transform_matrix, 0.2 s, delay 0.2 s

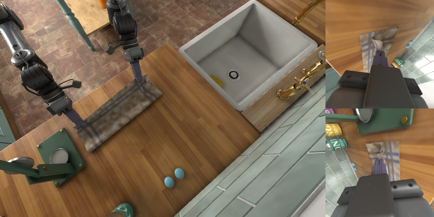R 368 -280 967, 67 -6 -74, -74 -5 -67, 2. L 347 25 966, 65 -29 -71, 75 5 66, 2. Base. Camera 699 -91 1549, -27 18 -95, 62 79 -3
right matrix: -0.004 -0.745 0.667 0.368 -0.997 -0.047 -0.058 -0.280 0.075 -0.666 -0.742 0.967; gripper: 0.002
left matrix: 0.159 0.747 0.646 0.347 0.956 0.047 -0.290 0.025 -0.247 0.664 -0.706 0.966; gripper: 0.002
base: 0.000 0.000 0.000

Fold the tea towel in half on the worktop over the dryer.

right matrix: -0.002 -0.743 0.669 0.355 -0.997 -0.050 -0.059 -0.283 0.077 -0.667 -0.741 0.937; gripper: 0.000
left matrix: 0.159 0.745 0.648 0.333 0.956 0.048 -0.290 0.024 -0.247 0.666 -0.704 0.934; gripper: 0.000
